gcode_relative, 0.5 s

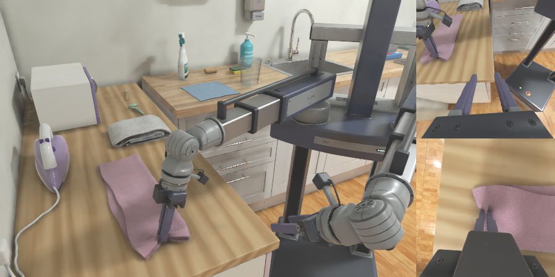R 643 -472 899, 26 -15 -95, -67 -74 -6, 6. L 592 -187 976, -52 -58 -63, -74 67 0, 40. Camera 1150 -177 1472, -84 -29 -47, -33 95 0

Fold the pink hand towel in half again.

T1 G91 G1 X-10.0 Y-12.1 Z20.5 A15.8 B-12.4 C-1.4 S4.2
T2 G91 G1 X0.1 Y-0.4 Z-0.2
